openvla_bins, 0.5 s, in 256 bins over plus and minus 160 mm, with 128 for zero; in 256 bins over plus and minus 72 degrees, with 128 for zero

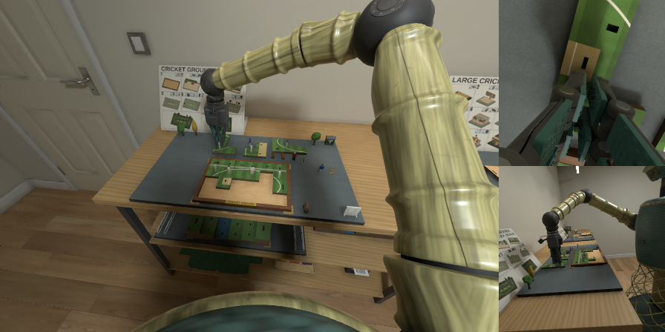R -122 -110 796, 0 75 67, 99 8 -9, 6. Base. Head -7 42. Camera 511, 0 -74 -67

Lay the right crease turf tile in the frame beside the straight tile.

151 118 73 130 128 127 1 128 128 128 128 128
